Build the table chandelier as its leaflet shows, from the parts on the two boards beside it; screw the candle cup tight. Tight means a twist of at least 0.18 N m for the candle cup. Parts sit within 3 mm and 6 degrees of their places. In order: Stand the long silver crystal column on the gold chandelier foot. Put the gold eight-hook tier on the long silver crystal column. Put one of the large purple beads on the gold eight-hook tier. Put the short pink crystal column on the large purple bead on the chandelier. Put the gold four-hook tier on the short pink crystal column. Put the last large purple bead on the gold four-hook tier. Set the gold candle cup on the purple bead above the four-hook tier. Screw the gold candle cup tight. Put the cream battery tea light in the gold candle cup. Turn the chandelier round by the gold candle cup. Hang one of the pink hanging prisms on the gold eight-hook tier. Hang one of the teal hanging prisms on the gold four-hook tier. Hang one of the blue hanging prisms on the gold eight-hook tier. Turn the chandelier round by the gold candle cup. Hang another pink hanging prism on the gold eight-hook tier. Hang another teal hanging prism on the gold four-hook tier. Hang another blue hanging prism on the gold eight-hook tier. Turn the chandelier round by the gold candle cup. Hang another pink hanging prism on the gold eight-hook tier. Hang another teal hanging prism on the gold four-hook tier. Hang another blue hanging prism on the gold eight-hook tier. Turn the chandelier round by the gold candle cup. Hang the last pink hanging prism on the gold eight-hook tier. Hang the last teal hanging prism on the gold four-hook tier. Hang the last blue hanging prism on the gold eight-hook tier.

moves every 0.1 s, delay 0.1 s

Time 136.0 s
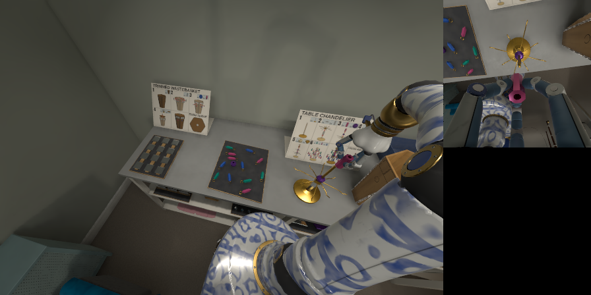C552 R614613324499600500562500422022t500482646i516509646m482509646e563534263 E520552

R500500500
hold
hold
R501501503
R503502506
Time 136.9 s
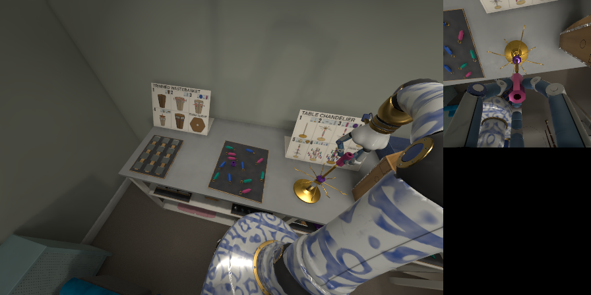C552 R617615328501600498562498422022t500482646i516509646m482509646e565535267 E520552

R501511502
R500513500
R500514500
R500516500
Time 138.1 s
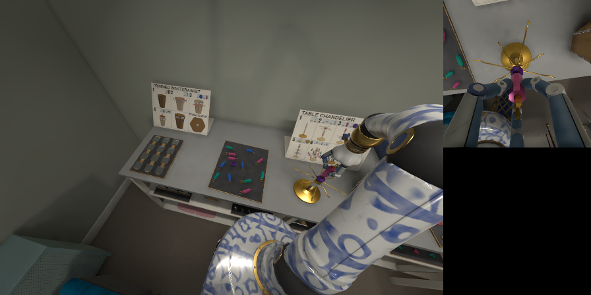C552 R617641329501600498562498422022t500482646i516509646m483510646e571539275 E520552

R500512500
R499507500
hold
hold
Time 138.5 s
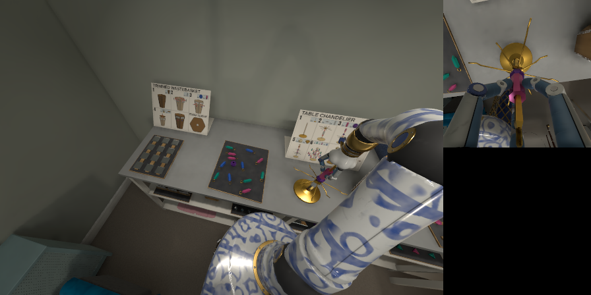C552 R617646329502600498562498422021t500483645i516509646m483510646e573541276 E520552

hold
R500500500
hold
hold
hold
R500500500
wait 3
R500501500t500502500i495498498m506497498
R500502500t500501500i498499500m502499500
Rt500499500i501500500m499500500
R500501500i501501500m499501500
R500496500t500498500i502501500m498501500
R500489500500501500500t500497500i502502500m498501500
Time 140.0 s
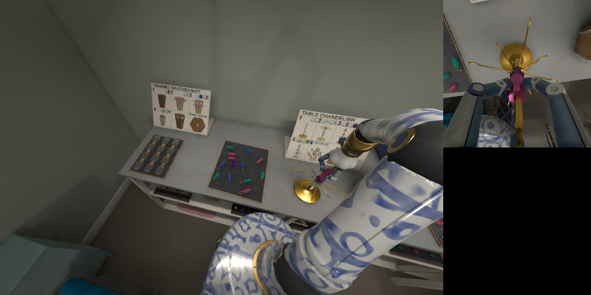C552 R617646329501600498562498422024t500481646i517509646m481510646e573541276 E520552

R500478500t500493500i506504500m495503500
R500469500t500489500i509506500m492505500
R500461500
R497459500500498500500t500498500i502501500m499501500
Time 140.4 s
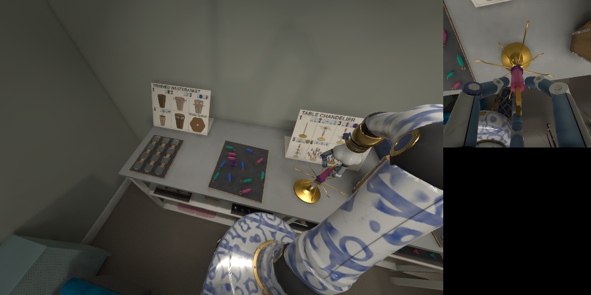C552 R617637329502600498561498421036t500474646i522513646m477513646e570539273 E520552

R484462502500491501500t500497500i503502500m498502500
R467470505499484501500t500496500i503502500m497502500
R452480508499477501500
R443489509499472501500i503501500
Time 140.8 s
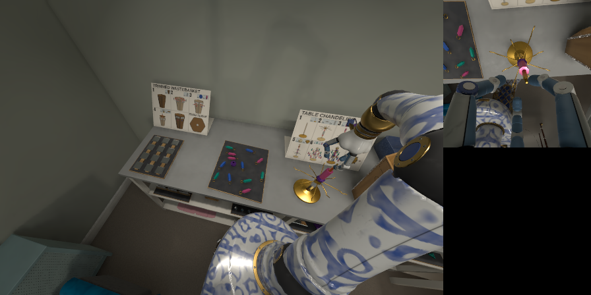C552 R610621330501600499571498430047t500468646i527516646m473516646e564535267 E520552

R440493509500470501500t500498500i502501500m498501500
R439494509500470501500t500498500i502501500m498501500
R439493509499470502500
R439493509499470502500t500498500i502501500m498501500
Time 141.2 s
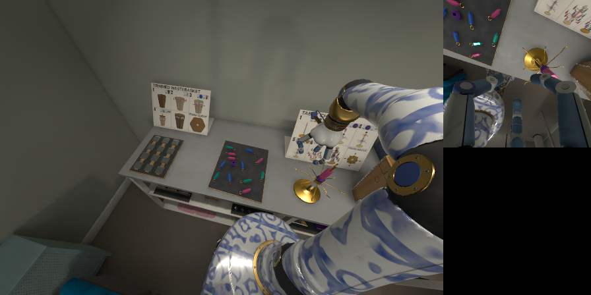C552 R585617333502600499594498466054t500465646i530517647m470518646e555533261 E520552

R440494510500470502500
R439494509500470502500t500498500i502501500m498501500
R439493509500470501500
R440493509500471501500t500498500i502501500m498501500
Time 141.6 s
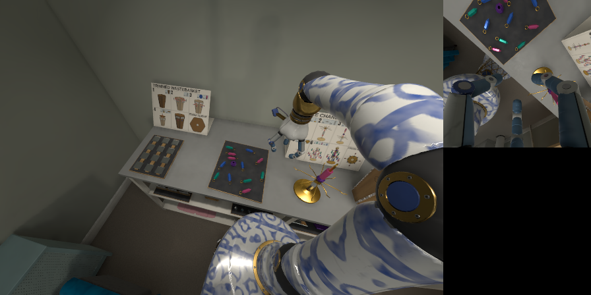C552 R558614337501600499599499511058t500463646i532518647m468519646e551532259 E520552

R440494509500471502500
R439494510500470502500t500498500i502501500m498501500
R439493510500470501500
R440493509500470501500
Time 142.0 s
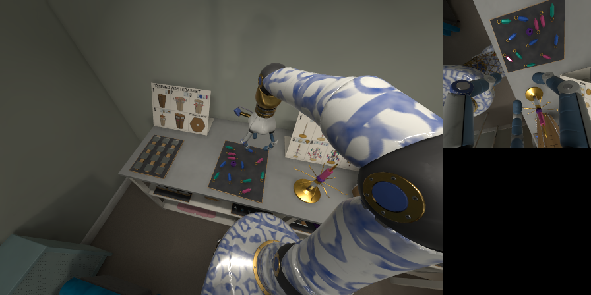C552 R532611341501600499585500553062t500461646i534519647m466520646e548533264 E520552

R439494509500470502500
R440494509500471502500t500499500i501501500
R440494509501471501500m499500500
R440494509501471501500e487516534
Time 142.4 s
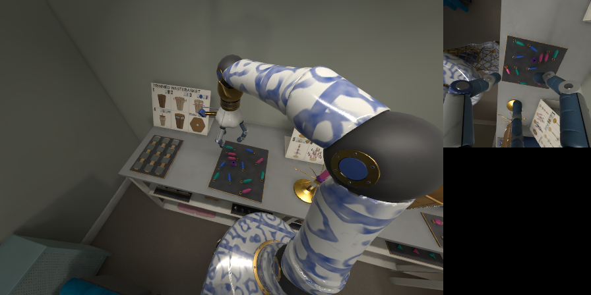C552 R505608344501600499553501585064t500460646i534520647m466520646e545536275 E520552

R443494508501472501500
R449494508500474501500
R464496505500482501500
R481499503501491501500
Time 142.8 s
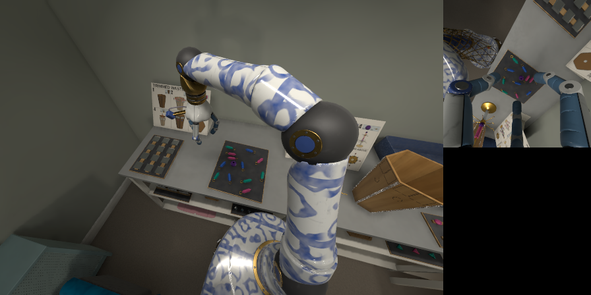C552 R481605348501600499513501599065t500460646i535520647m465520646e537544290 E520552

R493499501501496501500
hold
hold
hold
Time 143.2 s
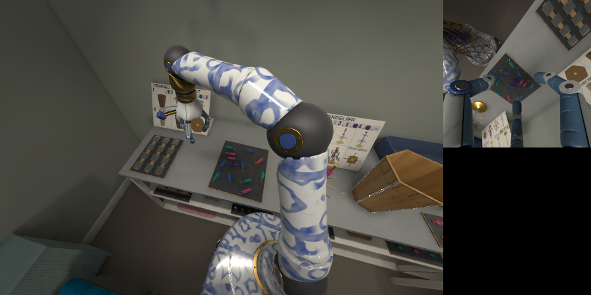C552 R475605349500600500504500600065t500460646i535520647m465520646e534546292 E520552

hold
hold
B500498499
B500492496
B499485492
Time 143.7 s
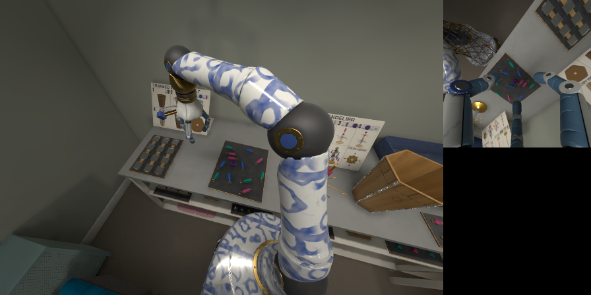C552 R476605349500600500504500600065t500460646i535520647m465520646e534546292 E520552

B498476489
B498468485
R501499499 B497462481
B496456478
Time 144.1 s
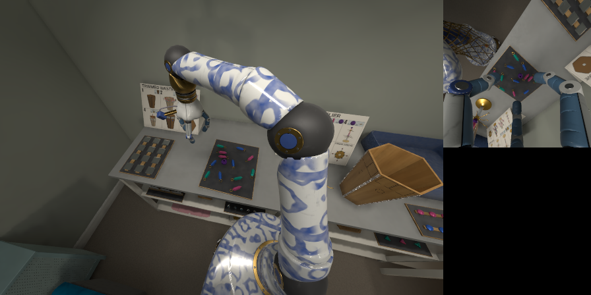C552 R476605349500600500504500600065t500460646i535520647m465520646e532546293 E520552

B496450476
B496446474
B495443472
B495440470
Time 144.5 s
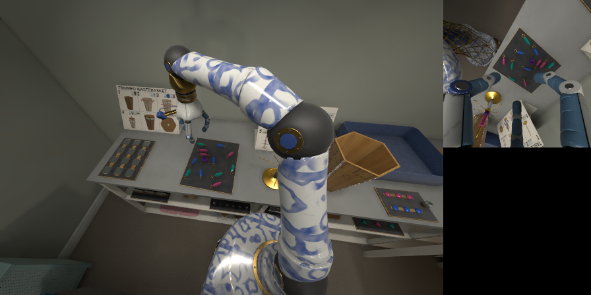C552 R475605348500600500504500600065t500460646i535520647m465520646e530546293 E520552

B495440470
B495440471
B495441472
B496445473
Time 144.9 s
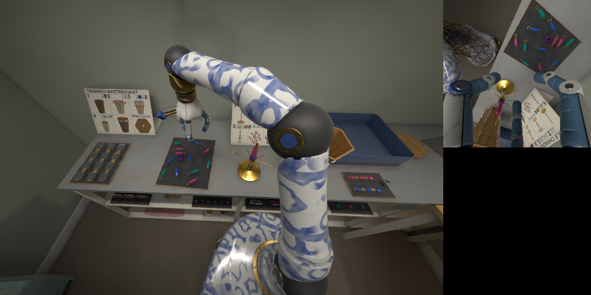C552 R475605348500600500504500600065t500460646i535520647m465520646e530546293 E520552

B496448475
B496454477
B497460480
B498467484
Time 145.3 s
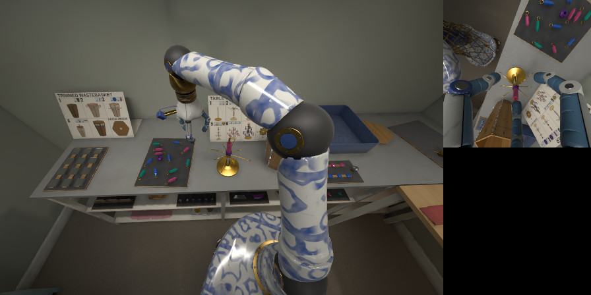C552 R475605349500600500504500600065t500460646i535520647m465520646e531546293 E520552

B498473487
B499482491
B499491496
B501495497
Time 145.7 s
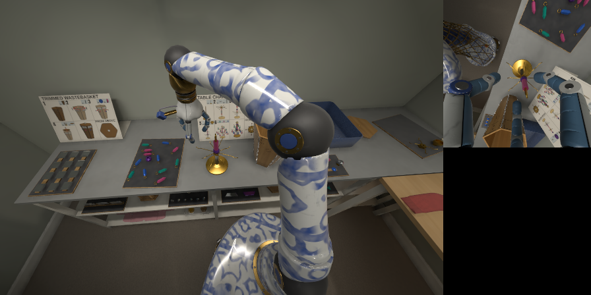C552 R475605349500600500504500600065t500460646i535520647m465520646e533546293 E520552

B505493492
B510488484
B515481476
B520474468
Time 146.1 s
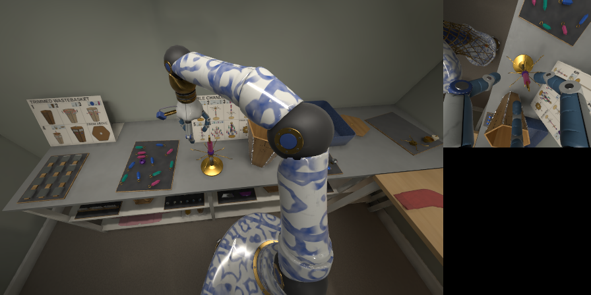C552 R475605349500600500504500600065t500460646i535520647m465520646e532546292 E520552

B525468460
B529462454
B532457448
B535452442
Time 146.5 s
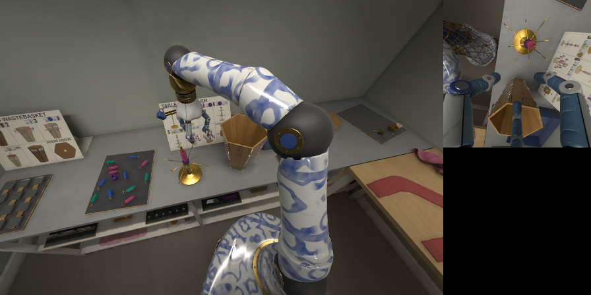C552 R476605348500600500504500600065t500460646i535520647m465520646e530546291 E520552

B537448438
B539446435
B540445433
B540443432
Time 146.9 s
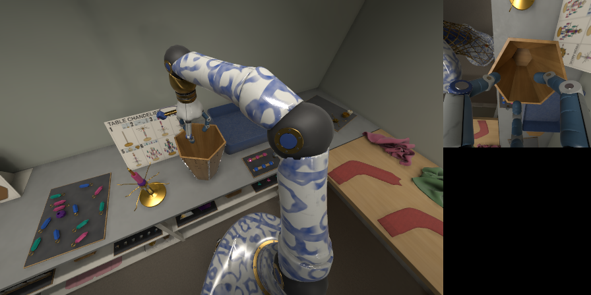C552 R475605349500600500504500600065t500460646i535520647m465520646e529546291 E520552

B541442431
B540444432
B538447436
B536450440
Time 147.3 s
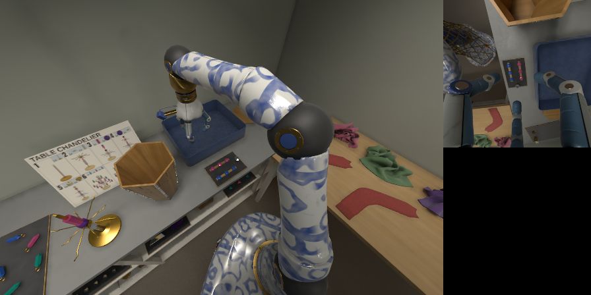C552 R475605348500600500504500600065t500460646i535521647m465520646e529546290 E520552

B534453444
B531458449
B528463455
B524469462
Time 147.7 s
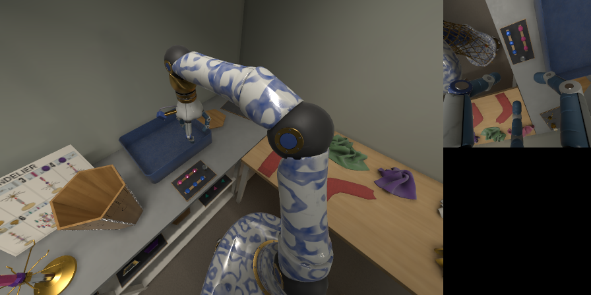C552 R475605348500600500504500600065t500460646i535521647m465520646e530546291 E520552

B519475469
B514482477
B509489486
B504495494
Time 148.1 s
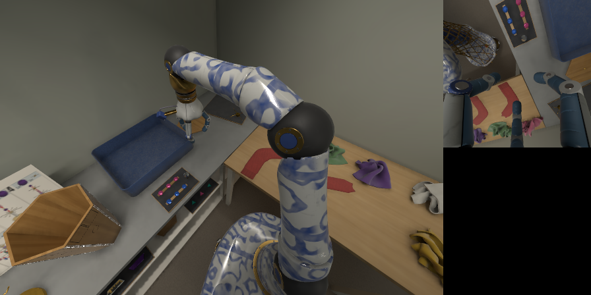C552 R475605349500600500504500600065t500460646i535521647m465520646e533546292 E520552

B503499498
B506500498
B511500496
B516500494
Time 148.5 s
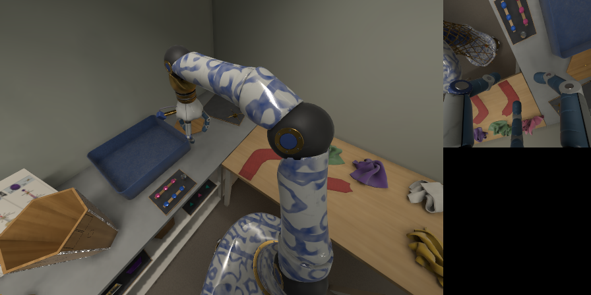C552 R475605349500600500504500600065t500460646i535521647m465520646e534546292 E520552

B520500492
B524500490
B529500488
B532500487
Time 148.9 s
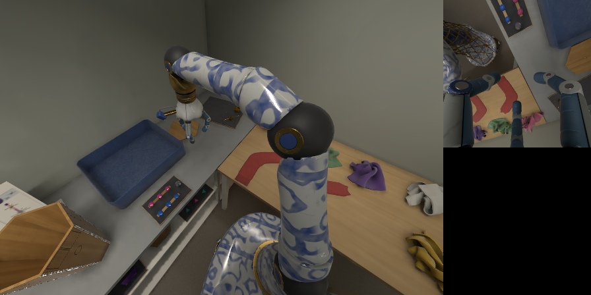C552 R475605349500600500504500600065t500460646i535521647m465520646e533546291 E520552

B536500486
B539500484
B541500483
B544499482
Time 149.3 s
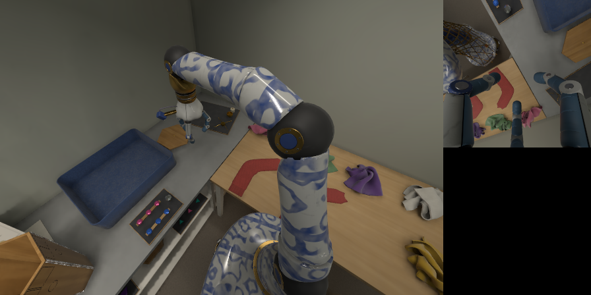C552 R475605349500600500504500600065t500460646i535521647m465520646e533546290 E520552

B545499482
B547499481
B547499480
B548499480
